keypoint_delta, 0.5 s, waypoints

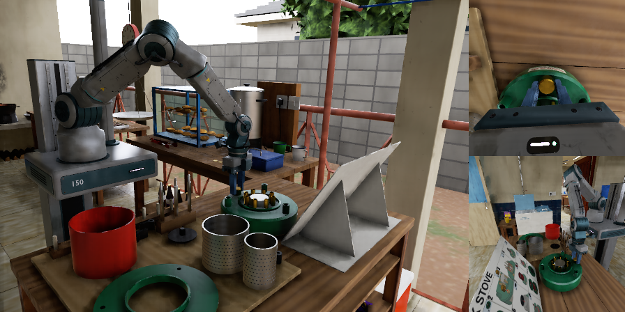R 18 399 1061, 0 100 0, 59 0 81, 33. Camera 1279, 1 26 97, 100 -2 0

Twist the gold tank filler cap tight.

R500500501483501546516501452
